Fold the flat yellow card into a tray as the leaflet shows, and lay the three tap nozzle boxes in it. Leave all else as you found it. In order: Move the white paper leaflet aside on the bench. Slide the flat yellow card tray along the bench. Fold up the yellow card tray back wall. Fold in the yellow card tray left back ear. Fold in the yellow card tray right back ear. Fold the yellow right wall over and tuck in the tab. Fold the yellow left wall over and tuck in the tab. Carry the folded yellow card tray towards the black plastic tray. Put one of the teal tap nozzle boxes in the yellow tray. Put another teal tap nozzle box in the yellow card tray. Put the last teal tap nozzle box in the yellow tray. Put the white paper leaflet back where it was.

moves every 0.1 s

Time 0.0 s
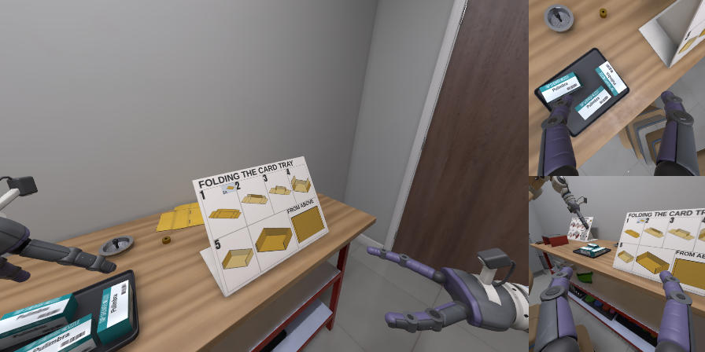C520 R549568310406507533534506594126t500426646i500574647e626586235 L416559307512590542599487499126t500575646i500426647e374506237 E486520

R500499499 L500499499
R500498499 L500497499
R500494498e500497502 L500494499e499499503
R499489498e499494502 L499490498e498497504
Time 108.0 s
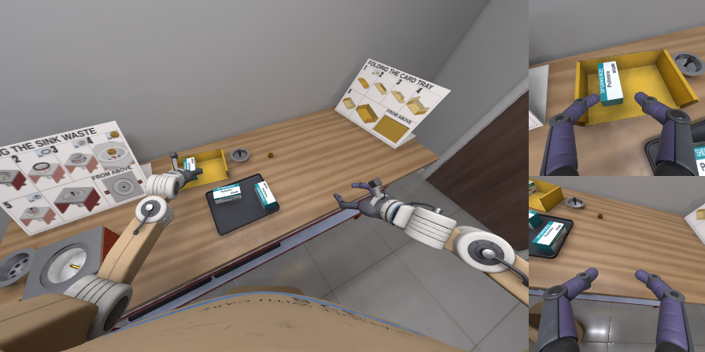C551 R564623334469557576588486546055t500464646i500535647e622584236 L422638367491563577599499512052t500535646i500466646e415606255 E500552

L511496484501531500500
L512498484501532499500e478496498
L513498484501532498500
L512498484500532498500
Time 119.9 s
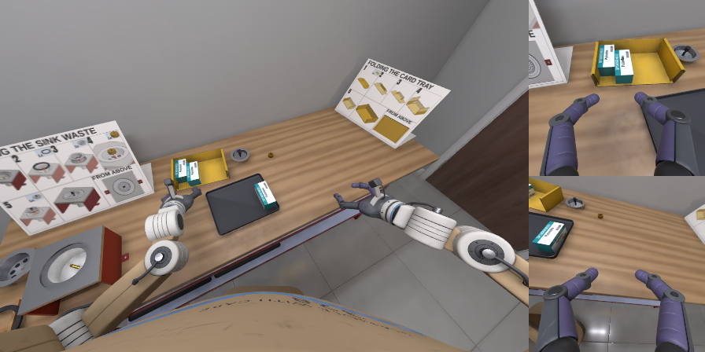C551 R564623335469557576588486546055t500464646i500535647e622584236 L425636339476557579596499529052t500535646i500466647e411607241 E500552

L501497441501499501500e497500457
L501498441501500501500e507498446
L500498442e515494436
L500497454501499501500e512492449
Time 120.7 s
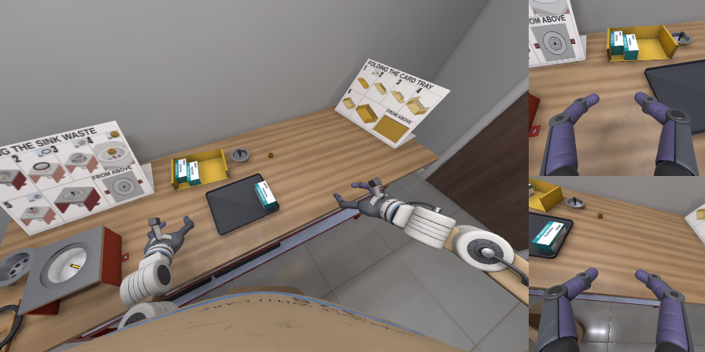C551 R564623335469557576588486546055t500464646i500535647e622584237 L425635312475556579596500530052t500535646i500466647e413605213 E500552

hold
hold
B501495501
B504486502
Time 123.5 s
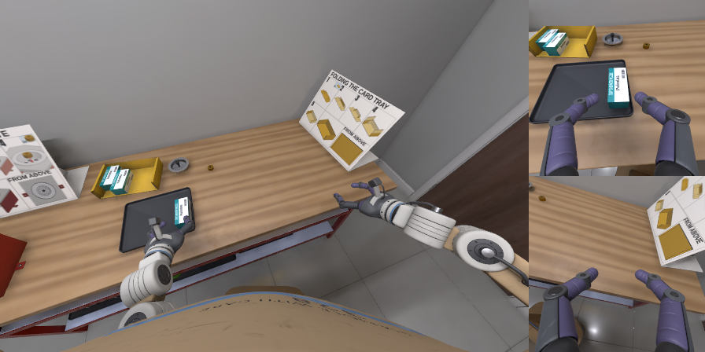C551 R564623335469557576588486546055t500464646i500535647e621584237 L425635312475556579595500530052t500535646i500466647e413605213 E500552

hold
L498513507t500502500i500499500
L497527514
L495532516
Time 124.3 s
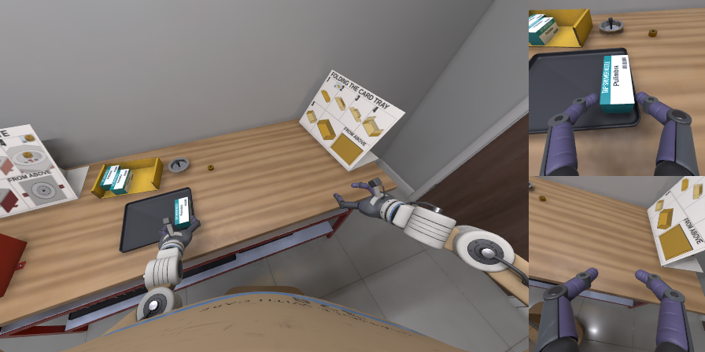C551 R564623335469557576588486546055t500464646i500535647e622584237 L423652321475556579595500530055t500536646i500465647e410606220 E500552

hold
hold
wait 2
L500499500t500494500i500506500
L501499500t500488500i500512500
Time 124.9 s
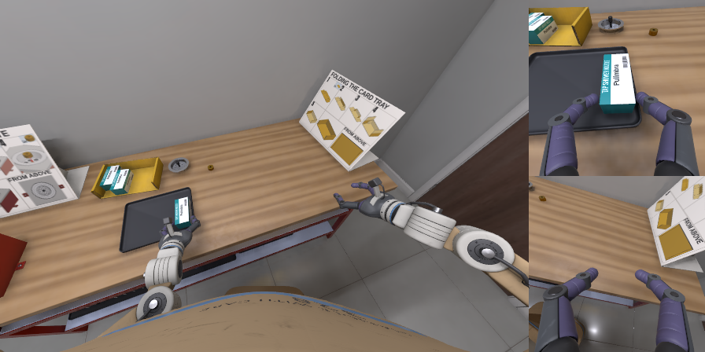C551 R564623335469557576588486546055t500464646i500535647e622584237 L423652321475556579595500530053t500535646i500466647e409606221 E500552

Lt500488500i500512500
Lt500498500i500501500
Lt500492497i500516495
L499498499t500482494i500530489
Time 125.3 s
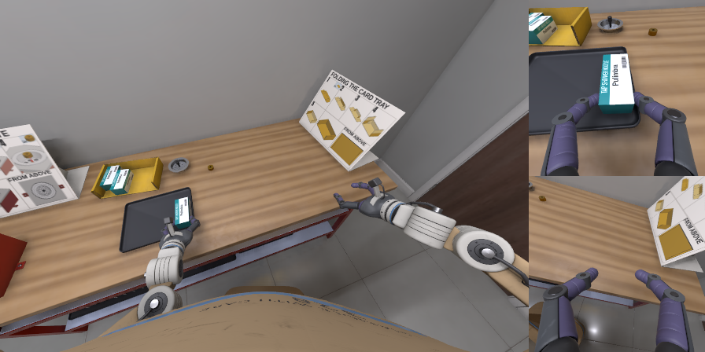C551 R564623335469557576588486546055t500464646i500535647e622584237 L424652321475556579595500530043t500530646i500470647e410606221 E500552

L499493499t500474490i500539483
L499485499i500537484
L500472499t500473490i500538484e501500501
L498461500e502501502
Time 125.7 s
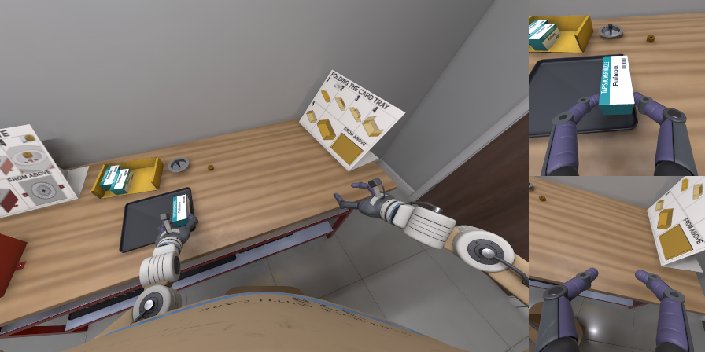C551 R564623335469557576588486546055t500464646i500535647e622584237 L424644321476556579596500530040t500528645i500472646e410606220 E500552

L488460506e494500506
L475466512500501500500
L463479520501502500500
L454490525501502500500
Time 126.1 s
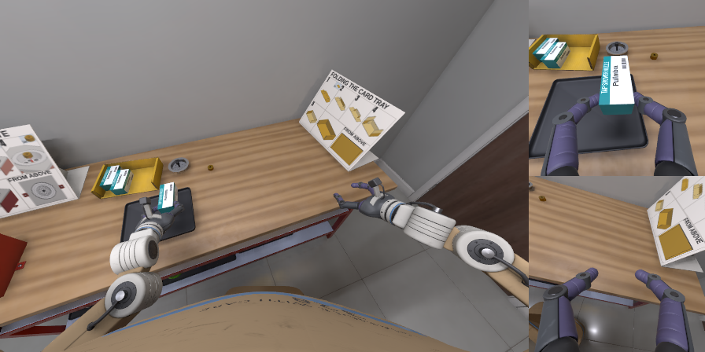C551 R564623335469557576588486546055t500464646i500535647e621584237 L413633327477556580596500528040t500528645i500472646e402604224 E500552

L450497527501502500500
L450497526500503500500
L450497525500503500500
L450498525500503500500e460467514
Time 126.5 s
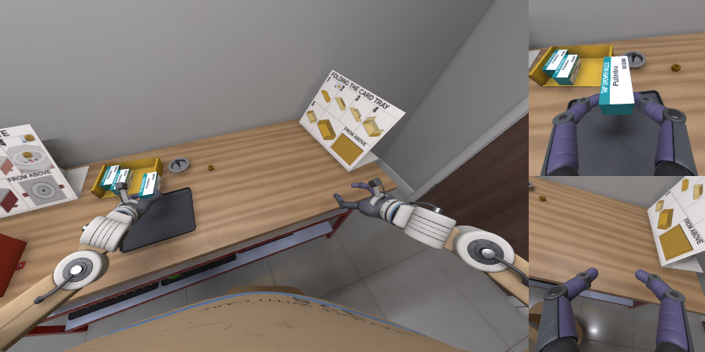C551 R564623335469557576588486546055t500464646i500535647e622584236 L393632338479555581597501525040t500528645i500472646e380592230 E500552

L450498525500503499500
L449498526500503499500
L450498525500503499500
L455498523499503499500
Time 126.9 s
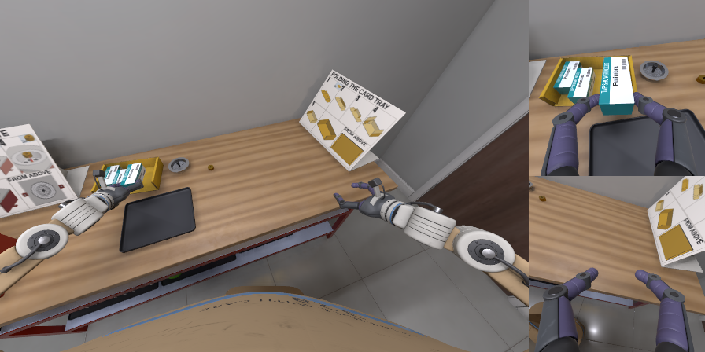C551 R564623335469557576588486546055t500464646i500535647e622584236 L373632349482555582598500521040t500528645i500472646e371583236 E500552

L471497514
hold
L499498498
hold
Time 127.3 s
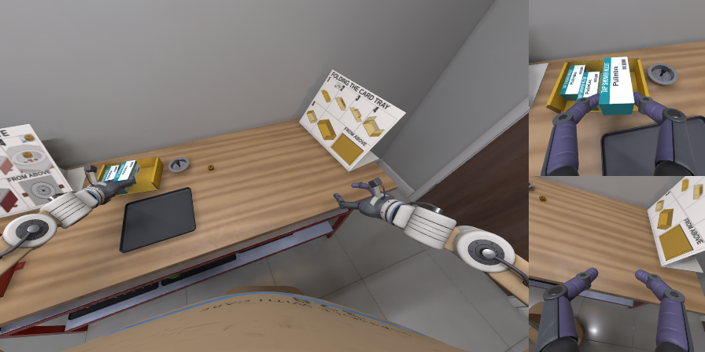C551 R564623334469557576588486546055t500464646i500535647e622584236 L368632352484556581598500520040t500528645i500472646e369581239 E500552

R501499499 L501500501
L502507512
L504515521
L503522521500501501500
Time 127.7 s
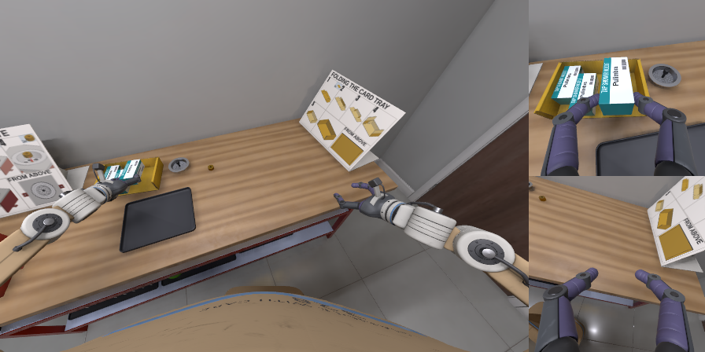C551 R564623335469557576588486546055t500464646i500535647e622584236 L369636358484556581598500520040t500528645i500472646e373584243 E500552

L501523515e514511519
L499524510e513509517
L499522507e513508515
L500518504
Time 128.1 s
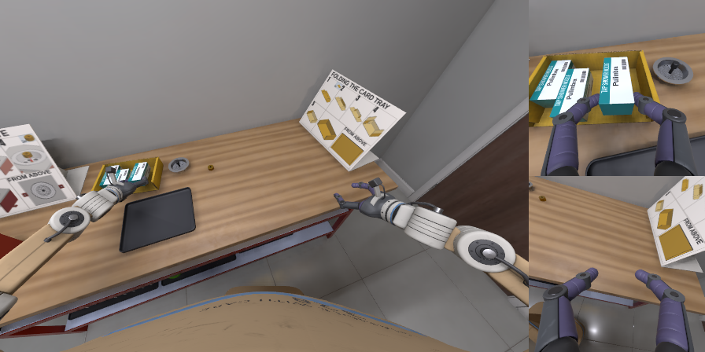C551 R564623334469557576588486546055t500464646i500535647e622584236 L368646362484556581598500519040t500528645i500472646e378588250 E500552

L501515501
L501513500
L500511500
L500506500
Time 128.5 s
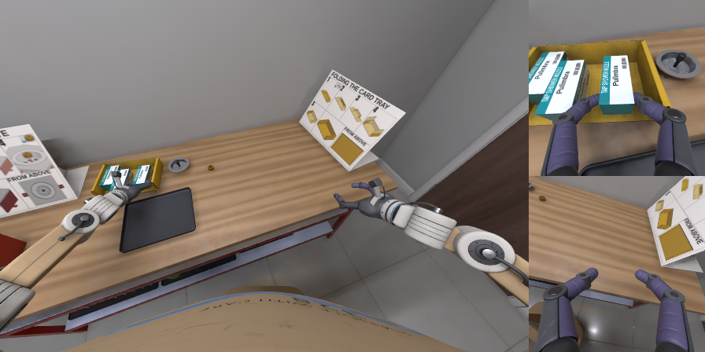C551 R564623334469557576588486546055t500464646i500535647e622584236 L368652363484556582598500519040t500528645i500471646e382590253 E500552

L500501499
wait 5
L501498499
hold
hold
hold
Lt500486496i500521494
Lt500500501i500501500
Lt500502500i500498500
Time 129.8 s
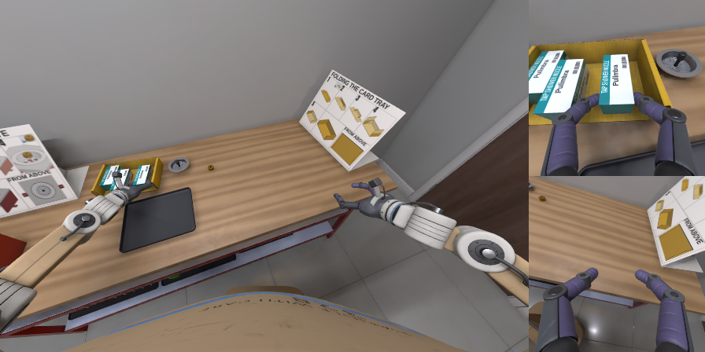C551 R564623334469557576588486546055t500464646i500535647e622584236 L368652363484556581598501519044t500530646i500470647e382591253 E500552

Lt500504500i500497500
Li500497500
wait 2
Lt500501500
R509493505500501502500 L501492495
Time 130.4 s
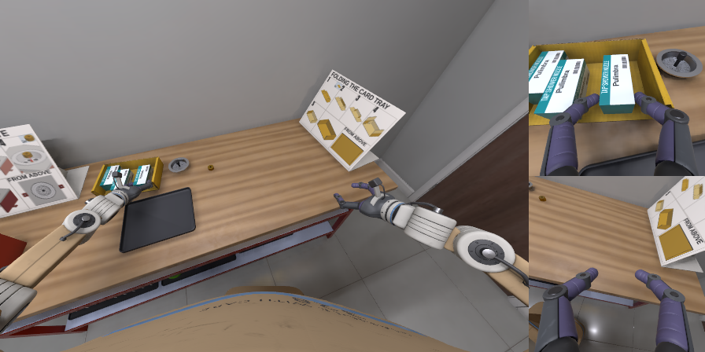C551 R564623334469557576588486546055t500464646i500535647e622584236 L368652363484556581598501519050t500533646i500467647e382591253 E500552

R524482515501504505500 L502481489
R536473523501506508500 L504469485
R540470525501507509500 L508461485500502499500t500501500e478484481
R541470526500507509500 L518464485500506500500i500499500e479482483
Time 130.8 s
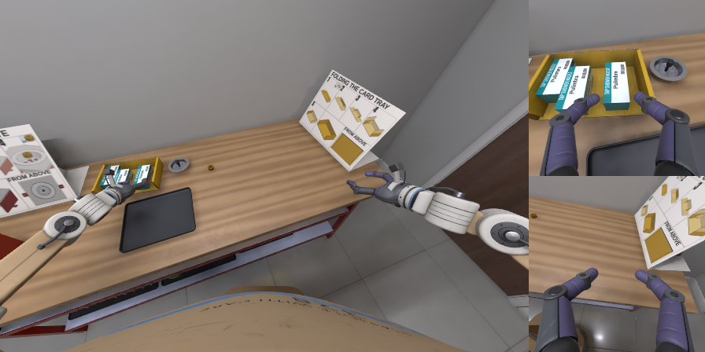C551 R576614343470554579592494539055t500464646i500535647e628576240 L370641358484556582598500519051t500534646i500467647e375587245 E500552

R540470526500506509500 L532475484500511502500
R540470526501506509500 L542484482500514503500
R540470526501507509500 L546487481500515503500
R541470526501507509500 L547487480500516503500
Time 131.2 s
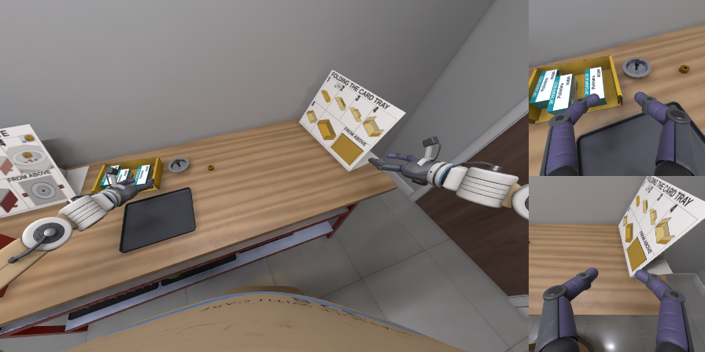C551 R593603354470549582595506531055t500464646i500535647e632569244 L385633351496556583600504502052t500534646i500466647e370582239 E500552

R540470525501507508500 L546488481500516503500
R540470525501507508500 L546488481500516503500e494493496
R540469526501507508500e493502524 L546488481500516503500e495493498
R540470526501507509500e488508530 L546488481500516503500e497495500
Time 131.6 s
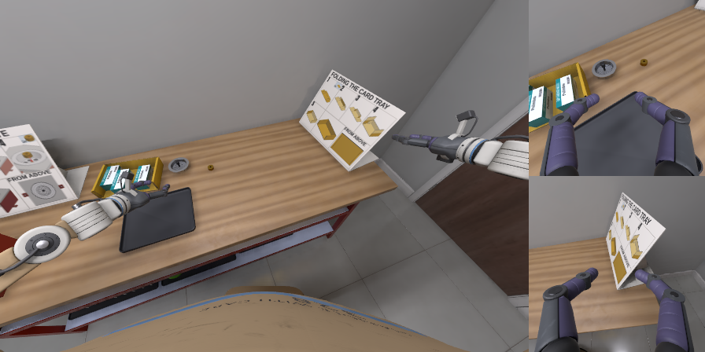C551 R610590366473545585596517522055t500464646i500535647e631567251 L405629344512556582598509480052t500534646i500466647e368580236 E500552

R539471526501507509500e486505535 L546488481500515503500e499498501
R539470526501507509500e489494538 L547488480500516503500e500500503
R538469526501507508500 L546488481500516503500e501502506
R529476519500506506500 L536490485500512502500e502503506
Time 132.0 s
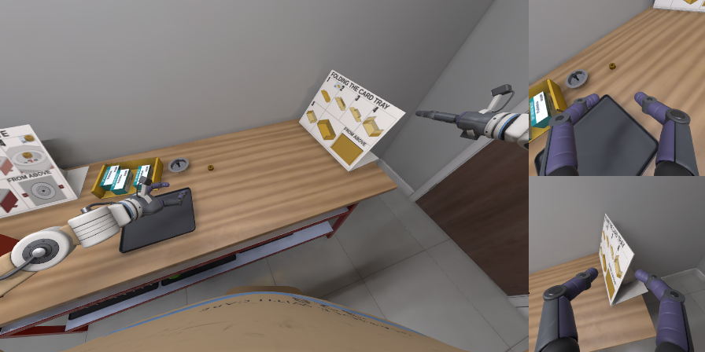C551 R625579377474540588594530514055t500464646i500535647e627564265 L424624336526557578590514459052t500534646i500466647e368580237 E500552

R515486509 L518494491500506501500
hold
R500498498 L499500498500501499500
hold
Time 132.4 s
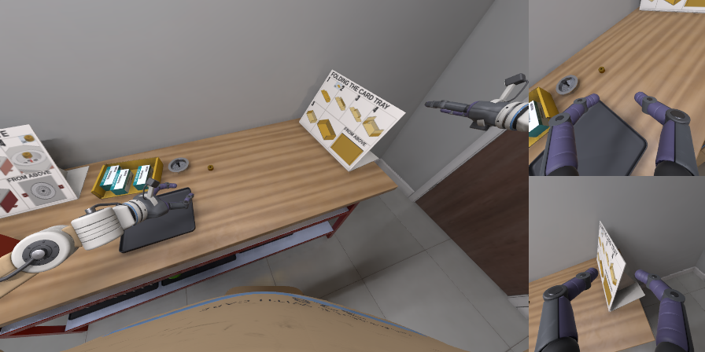C551 R630576379476540588594532511055t500464646i500535647e627561269 L429623334530557576588514454052t500534646i500466647e368580238 E500552

L499499500
hold
hold
B502497503
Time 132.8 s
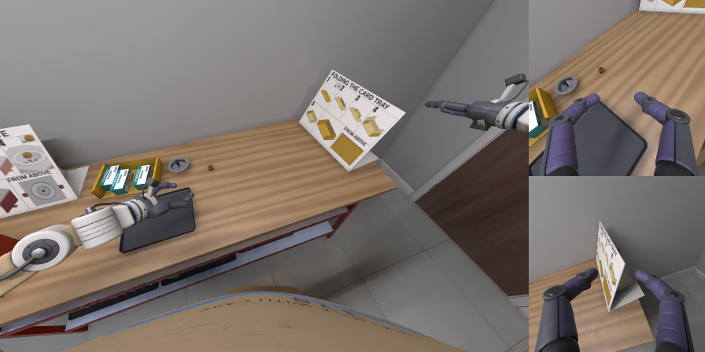C551 R630576379476540589594532511055t500464646i500535647e627561269 L429623334531557576588514454052t500534646i500466647e368580238 E500552

B506488512
B512476525
B519464538
R504501501500500501500 B525454548
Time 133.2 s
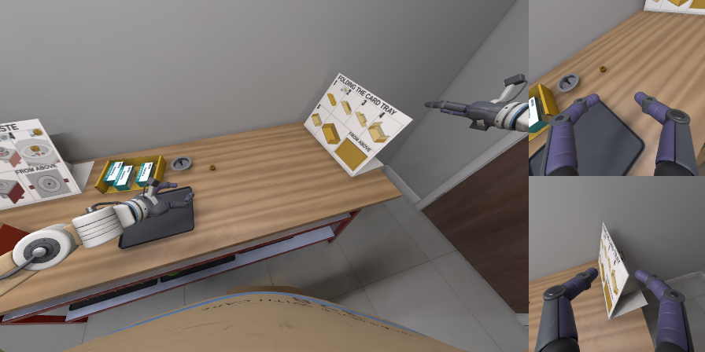C551 R630575380476540589594532511055t500464646i500535647e628561270 L430623335531557576588514454052t500534646i500466647e370580239 E500552

R503501501 B528448554
L500499499 B530445558
B531445560
B529449555
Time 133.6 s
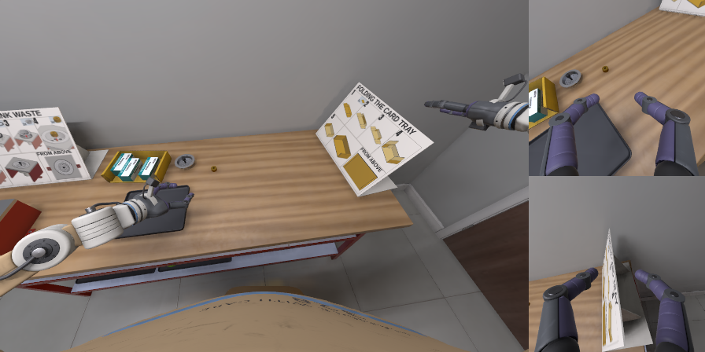C551 R629576380476540589594533511055t500464646i500535647e626561269 L429623334531557576588514454052t500534646i500466647e367580238 E500552

B525454548
B519464538
B513475526
B506488513
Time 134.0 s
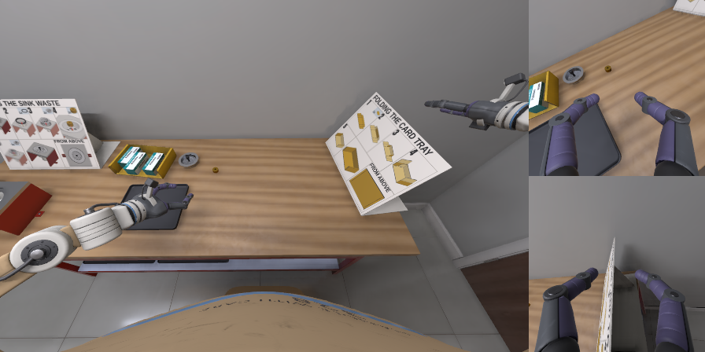C551 R629576379476540589594533511055t500464646i500535647e625561268 L428623333531558576588514454052t500534646i500466647e366579236 E500552

hold
hold
hold
hold
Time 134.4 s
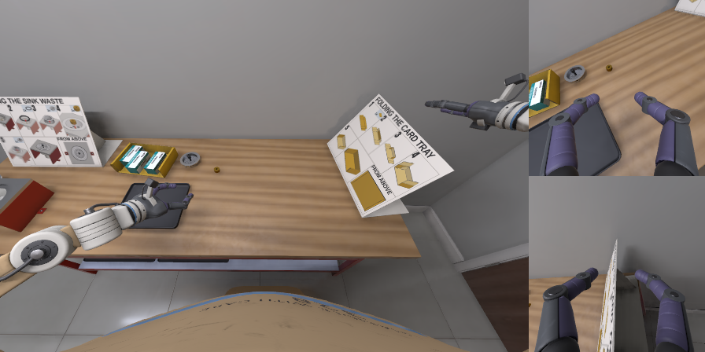C551 R630575379476540589594532511055t500464646i500535647e627561269 L429623334531557576588514454052t500534646i500466647e368580238 E500552

hold
hold
hold
hold
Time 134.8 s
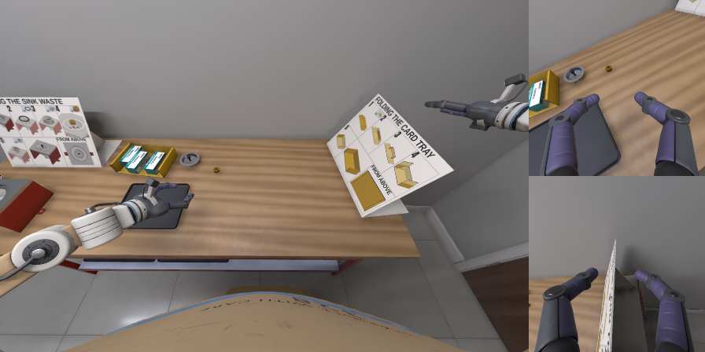C551 R630576380476540589594533511055t500464646i500535647e626561269 L429623334531557576588514454052t500534646i500466647e368580238 E500552

hold
hold
R495513503t500505500i500495500
R491527506
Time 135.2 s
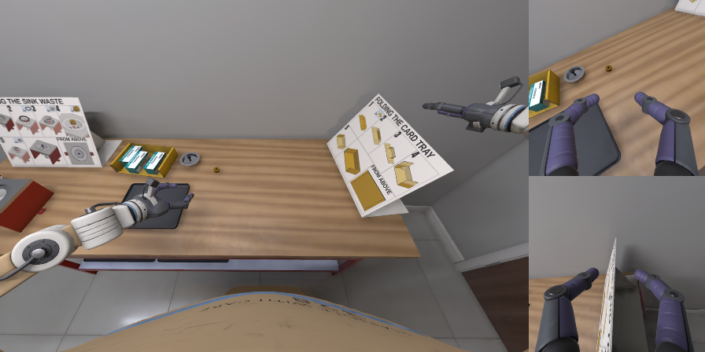C551 R628580381476540588594533511050t500466646i500533647e626562269 L429623334531557576588514454052t500534646i500466647e368580238 E500552

R487531506t500505500i500495500
R486526504t500505500i500494500
R486523503t500501500i500498500
R486523503t500508498i500488497
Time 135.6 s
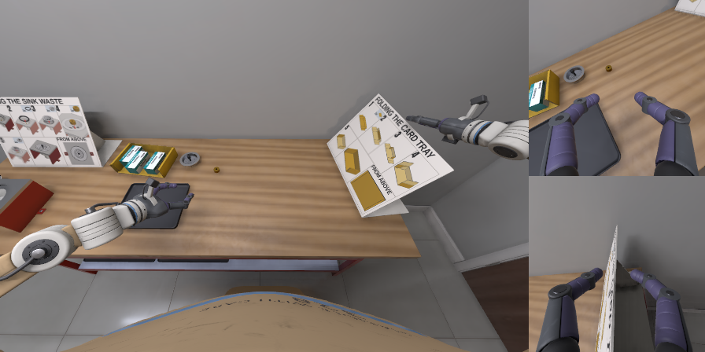C551 R623591383476540589594533511040t500471646i500528647e623569269 L429623334531557576588514454052t500534646i500466647e368580238 E500552

R486522503t500501500i500498500
R487522503t500508498i500489497
R491513501t500499501i500503501
hold
